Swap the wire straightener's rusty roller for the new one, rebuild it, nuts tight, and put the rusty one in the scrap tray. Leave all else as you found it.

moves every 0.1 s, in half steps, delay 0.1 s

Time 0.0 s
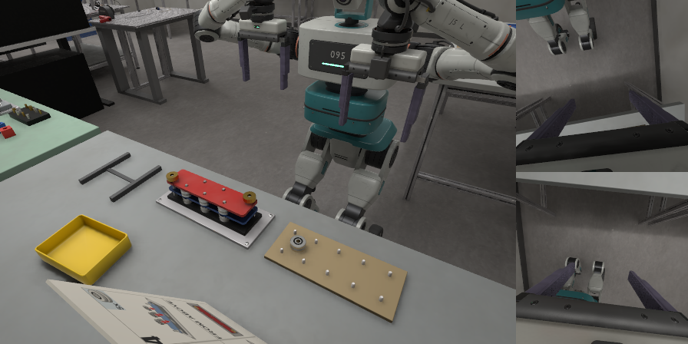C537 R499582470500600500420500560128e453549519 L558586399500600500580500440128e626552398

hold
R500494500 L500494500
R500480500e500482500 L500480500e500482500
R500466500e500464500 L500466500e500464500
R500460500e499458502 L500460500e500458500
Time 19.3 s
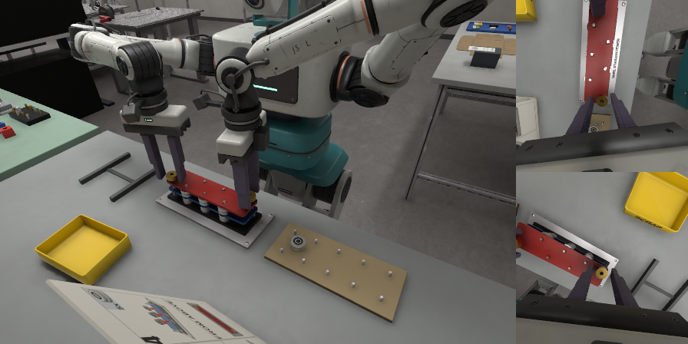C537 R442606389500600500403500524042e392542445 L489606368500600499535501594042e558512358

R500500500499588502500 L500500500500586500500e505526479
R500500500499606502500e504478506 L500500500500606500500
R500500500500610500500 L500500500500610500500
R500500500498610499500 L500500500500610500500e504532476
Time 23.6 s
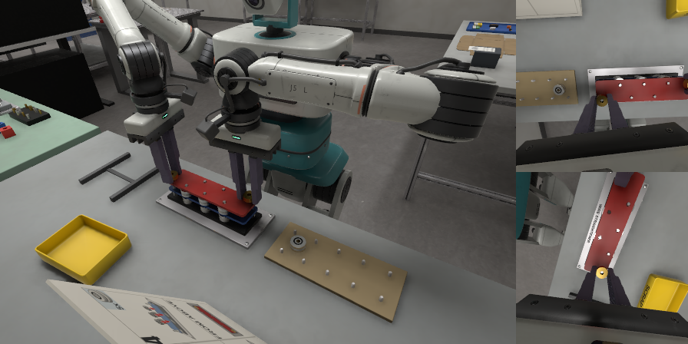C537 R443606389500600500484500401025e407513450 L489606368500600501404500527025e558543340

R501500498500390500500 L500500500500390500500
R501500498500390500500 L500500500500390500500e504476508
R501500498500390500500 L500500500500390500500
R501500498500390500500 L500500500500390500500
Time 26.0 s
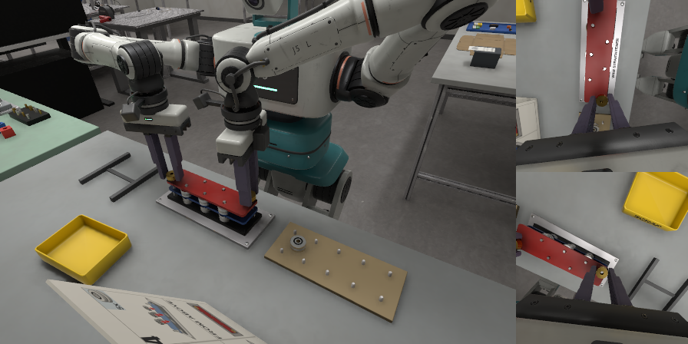C537 R442606389500600500403500522042e392543445 L489606368500600500533500594042e558512358

R500500500500508500500 L500500500500508500500
R500500500500546500500e503486503 L500500500500546500500
R500500500500586500500 L500500500500588500500
R499500502500606500500 L500500500500606500500
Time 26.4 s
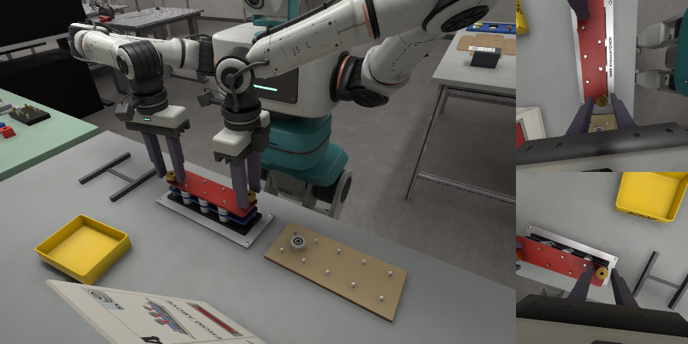C537 R442606389500600500411500545042e392542445 L488606368500600500554500584042e558513357

R502500501500610500500e505478504 L500500500500610500500e504530476
R500500500500610500500 L500500500500610500500
R500500500500610500500 L500500500499610502500
R500500500501610498500e507480505 L501502498500610500500e504528482
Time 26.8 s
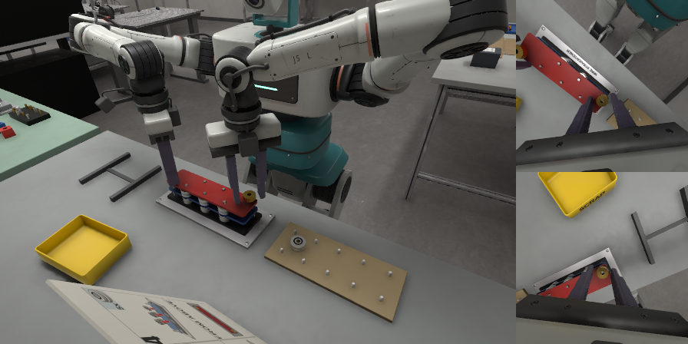C537 R442606389499600500482500598042e394537446 L488606368500600500600500506042e560522350

R500500500501610498500 L501500498500610500500
R500500500500610500500 L500500500500610500500
R500500500500610500500e509476505 L500500500500610500500e500524487
R500500500500610500500 L500500500500610500500
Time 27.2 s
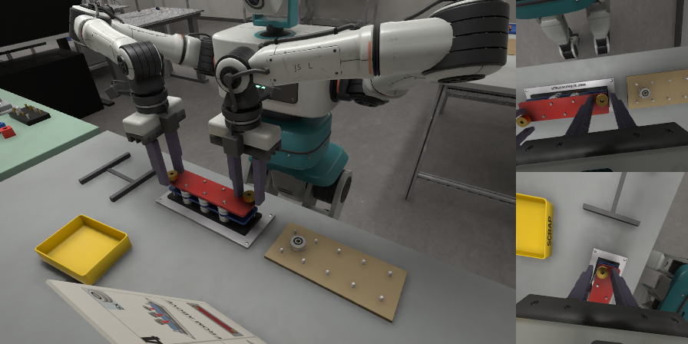C537 R443606389500600500552500585042e395533447 L489606368500600500579500438042e560527347

R499500502500610500500 L499500502499610502500
R500500500500610500500 L500502500500610500500e500522489
R500498500500610500500e513472505 L500500500500610500500
R500500500500610500500 L500500500500610500500
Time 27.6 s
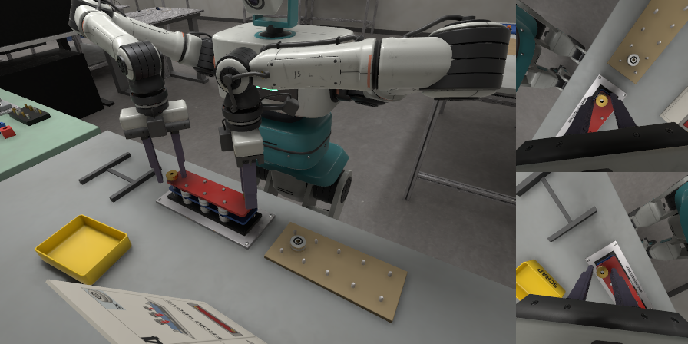C537 R443606389500600500598500519042e397528448 L489606368500600500508500400042e560532344

R500500500500610500500 L500500500499610502500
R500500500500610500500e517470506 L498500499499608502500e498520493
R500500500499610502500 L500500500500608500500
R500500500499610502500 L500500500500610500500
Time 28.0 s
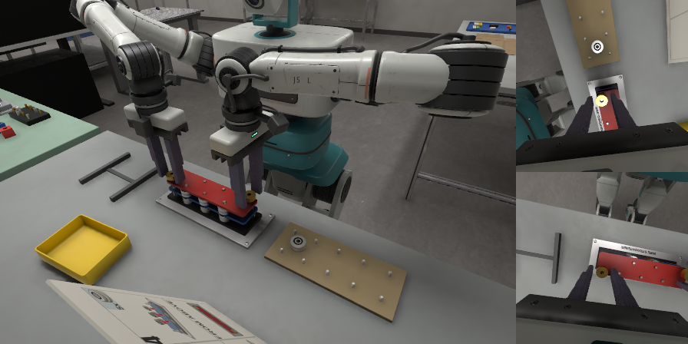C537 R442606389500600500573500432042e401520449 L488606368500600501425500434042e559538342

R500500500500610500500 L500500500500610500500e496518494
R500500500500610500500 L500500500499610502500
R500500500500610500500e528466505 L500500500499610502500
R500500500500608500500 L502500501500610500500
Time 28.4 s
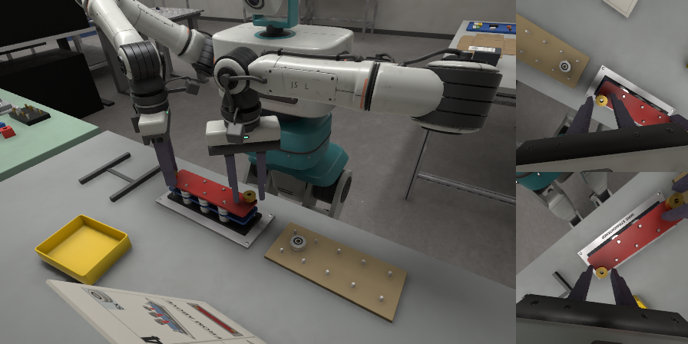C537 R442606389500600500499500400042e406514450 L488606368500600501401500511042e559542341

R500498500500608500500 L500500500500610500500e495514496
R500500500500610500500 L500500500500610500500
R500500500500602500500 L500500500499602502500
R500500500500564500500 L500502500499564502500
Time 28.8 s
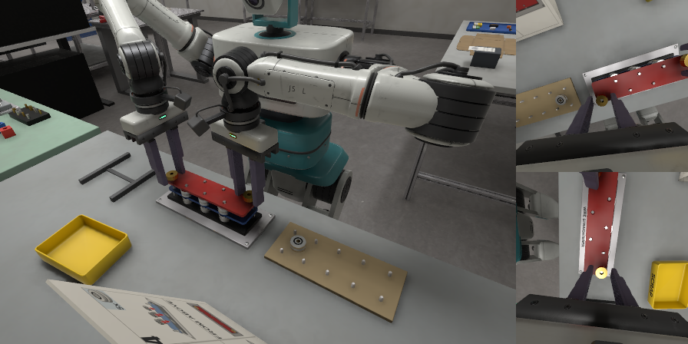C537 R442606389500600500434500425042e411509451 L489606368501600500433500574042e558545340

L500502500500524500500
Le499492502
R500500500500500500460 L500500500500498500460
R500500500500500500460 L500498500500498500460
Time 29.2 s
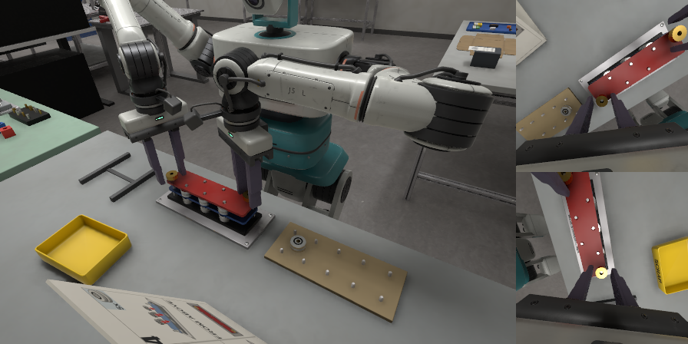C537 R442606389500600500421500439042e414506451 L488606368500600500449500586042e557546340

R500500500500500500460 L502500501500500500460
L500500500500500500500
L500500500500500500470
R499500497500500500473
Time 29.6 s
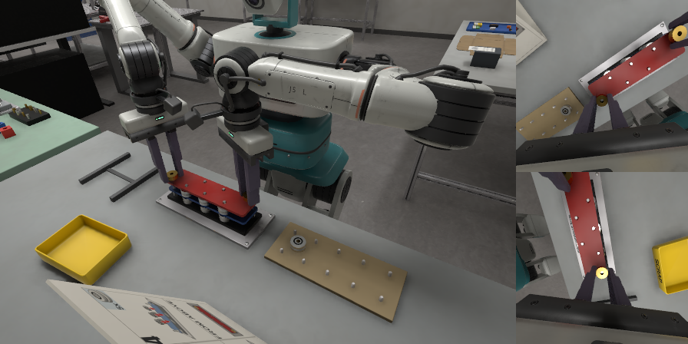C537 R443606389500600500421500439026e414506451 L489606368500600500448500586026e558546340

hold
hold
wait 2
R501500498500452500500 L500500500500454500500
R501500498498406499500 L500500500500408500500
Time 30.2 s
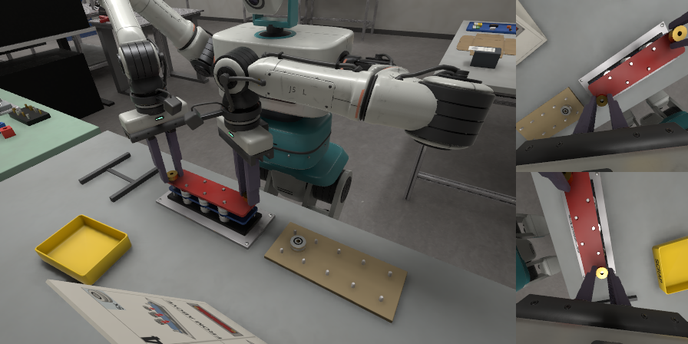C537 R443606389500600500423500436026e414507451 L489606368500600500445500583026e558546340

R501500498498390499500 L500500500500390500500e504480506
R499500497500390500500 L500500500500390500500
R499500497500390500500 L500500500501390498500
R499498497500390500500e475528498 L500500500501390498500e502480505
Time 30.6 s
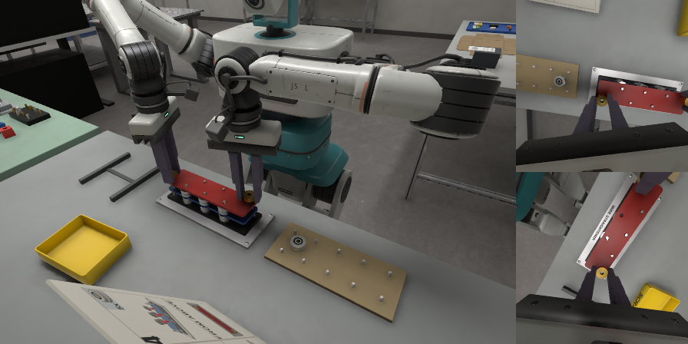C537 R443606389500600500504500400026e405515450 L489606368500600500400500507026e559542341

R499498497500390500500 L500500500500390500500
R499498497500390500500 L500500500500390500500e504478508
R499498497500390500500 L500500500501390498500
R499498497498390499500 L500500500501390498500
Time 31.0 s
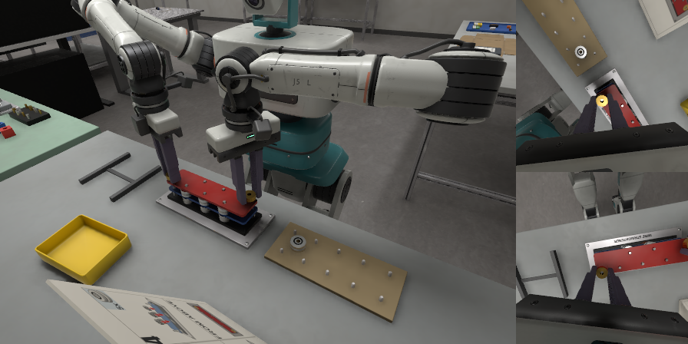C537 R443606389500600501577501436026e401522449 L489606368499600500428500431025e560538342

R499498497498390499500e484524497 L500500500501390498500e501476509
R501498498500390500500 L500500500500390500500
R501498498500390500500 L500500500500390500500
R501498498500390500500 L500500500500390500500e502474511
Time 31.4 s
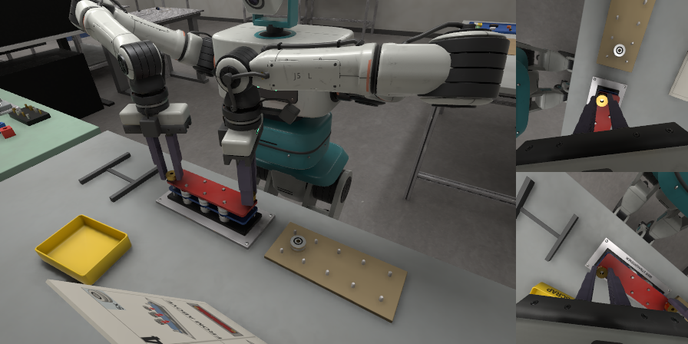C537 R442606389500600500600500503025e398526448 L489606368499600500492500400025e560534343

R500498500500390500500 L500500500501390498500
R500498500500390500500e490520499 L500500500501390498500
R498498499500390500500 L500500500500390500500
R498498499500390500500 L500500500500390500500e498470516
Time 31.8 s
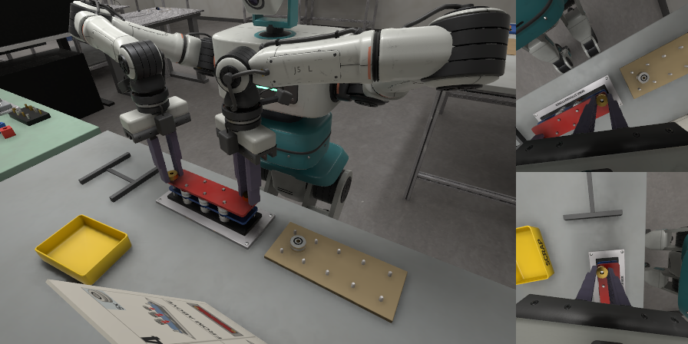C537 R443606389500600500565500576025e396531447 L489606368499600500568500427025e560529346

R498498499500390500500 L500500500500390500500
R498498499500390500500e495516496 L500500500500390500500
R499498497500390500500 L500500500501390498500
R499498497500390500500 L500500500501390498500e495468521
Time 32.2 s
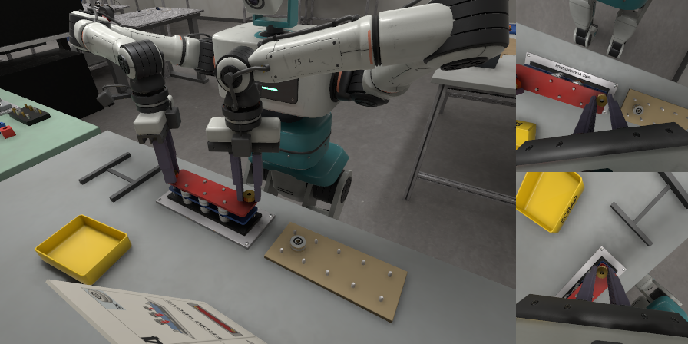C537 R443606389500600500488500599025e394536446 L489606368500600499600500501025e560523349

R499498497500390500500 L500500500500390500500
R499498497500390500500e495518496 L500500500500390500500
R499498497500390500500 L500500500501390498500
R499498497500398500517 L498500499501396498517e490466528
